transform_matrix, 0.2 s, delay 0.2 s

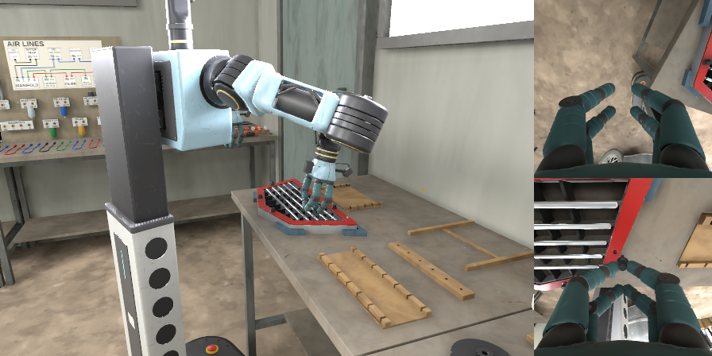R 291 -241 86, -24 8 -97, -34 -94 0, 7, tips 18 -12 131, 19 11 131, -19 6 130, -19 -6 130. L 398 322 163, 0 0 -100, 0 -100 0, 20, tips 19 18 131, 19 -18 131, -19 -18 131, -19 18 131. Base. Camera -405 -937 467, 59 76 -29, 79 -62 -2
right matrix: 0.908 -0.342 -0.244 0.291 -0.331 -0.940 0.084 -0.241 -0.257 0.005 -0.966 0.086; gripper: 0.007; thumb: 0.018 -0.012 0.131; index: 0.019 0.011 0.131; middle: -0.019 0.006 0.130; ring: -0.019 -0.006 0.130
left matrix: 1.000 -0.001 -0.003 0.398 -0.001 -1.000 0.000 0.322 -0.003 0.000 -1.000 0.163; gripper: 0.020; thumb: 0.019 0.018 0.131; index: 0.019 -0.018 0.131; middle: -0.019 -0.018 0.131; ring: -0.019 0.018 0.131
base: 0.000 0.000 0.000

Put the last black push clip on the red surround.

right matrix: 0.907 -0.343 -0.242 0.290 -0.331 -0.939 0.091 -0.227 -0.259 -0.002 -0.966 0.074; gripper: 0.000; thumb: 0.018 -0.005 0.129; index: 0.018 0.000 0.127; middle: -0.019 0.000 0.127; ring: -0.019 0.001 0.127
left matrix: 1.000 0.000 -0.003 0.398 0.000 -1.000 -0.001 0.322 -0.003 0.001 -1.000 0.163; thumb: 0.018 0.019 0.131; index: 0.019 -0.019 0.131; ring: -0.019 0.019 0.131
